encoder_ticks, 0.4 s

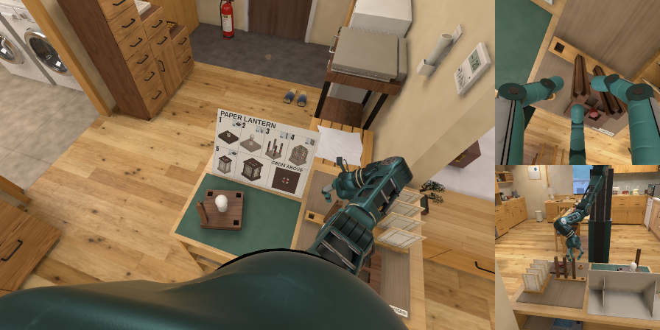R joints 22 40 50 37 -106 70, 546 -120 191, 0 1 -100, 5 -100 -1, 42, tips 0 -29 152, 25 15 152, -25 15 153. Torso joints 845. Base. Camera 96 26 946, 52 22 -83, 39 -92 0
2300,2503,2611,2473,845,2845,42,0,-29,152,25,15,152,-25,15,153,845,0,0,2048

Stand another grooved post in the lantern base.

2299,2507,2569,2465,879,2820,42,0,-29,152,26,15,152,-25,15,152,845,0,0,2048
